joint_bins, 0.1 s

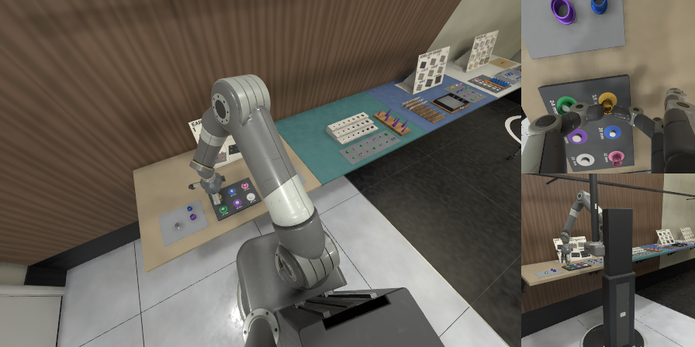R joints -14 43 17 113 -36 32 43, 497 237 45, 2 0 -100, 100 1 2, 10, tips 0 -18 158, 30 105 172, 0 15 160, -30 95 176. Torso joints 863. Base. Camera 9 137 871, 55 -16 -82, -28 -96 0

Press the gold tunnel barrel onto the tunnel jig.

127 129 127 128 128 127 129 0 128 128 127 128 128 128 128 128 127 128 128 128 128 128 128 128
